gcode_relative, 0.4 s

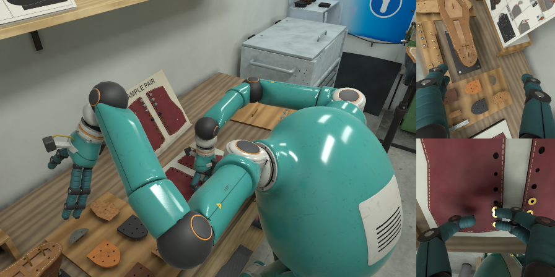R 277 214 853, -2 7 -100, 30 -95 -7, 30, tips 0 -25 129, 12 23 130, -12 23 130. L 244 625 1129, 20 54 -82, 98 -7 19, 126, tips 0 75 145, 12 -74 147, -12 -74 147. Base. Camera -338 676 1611, 64 -50 -58, -62 -79 0

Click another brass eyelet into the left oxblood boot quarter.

T1 G91 G1 X-1.1 Y5.1 Z-1.0 A0.0 B0.0 C0.0 S30.3
